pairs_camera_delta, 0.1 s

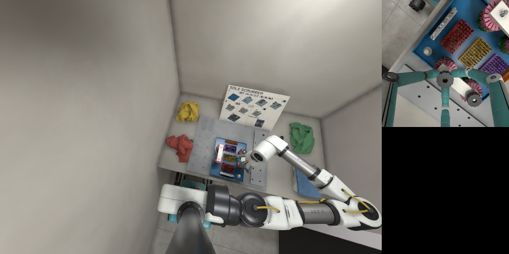R 338 235 970, 1 41 91, 5 -91 41, 24, tips 0 -18 198, 15 9 199, -17 10 199. Base. Camera 1909, -1 -40 -91

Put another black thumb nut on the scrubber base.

position x=+0 y=+0 z=+1 grip=-15 thumb thumb_x=-1 thumb_y=+16 thumb_z=-5 index index_x=-27 index_y=-11 index_z=-12 middle middle_x=+28 middle_y=-15 middle_z=-13 | base forward=+0 left=+0 turn_left=+0.0
